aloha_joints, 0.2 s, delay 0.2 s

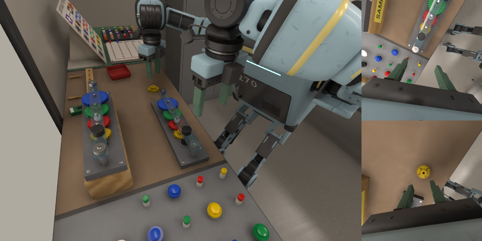R joints 140 70 -92 127 104 -98 128, 400 -313 92, 1 0 -100, -94 -34 0, 42. L joints 145 22 -85 92 -68 102 -20, 484 73 200, 0 0 -100, -100 5 0, 70. Torso joints 335. Base. Camera 771 291 458, -50 -56 -66, -77 63 5
[2.522, 0.387, -1.476, 1.602, -1.193, 1.789, -0.350, 0.63, 2.442, 1.216, -1.600, 2.210, 1.813, -1.715, 2.236, 0.38, 0.335, 0.000, 0.000, 0.000]

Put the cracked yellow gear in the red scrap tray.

[2.525, 0.386, -1.475, 1.600, -1.189, 1.795, -0.350, 0.63, 2.352, 1.281, -1.637, 2.247, 1.709, -1.648, 2.195, 0.38, 0.335, 0.000, 0.000, 0.000]
